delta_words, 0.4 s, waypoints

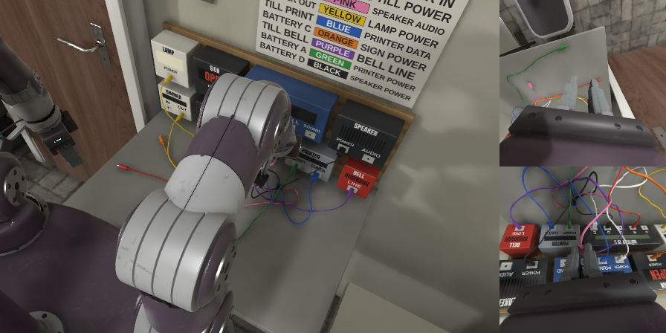R 114 686 608, 15 83 54, -97 1 24, 11. L -367 688 565, 12 99 8, -59 1 81, 24. Base. Camera 896, 5 78 63, 100 -6 0

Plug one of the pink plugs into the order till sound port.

R right 59 down 11 away 35 tipaway 3 cw 15 tipright 1 close 11 L right 0 B500500500
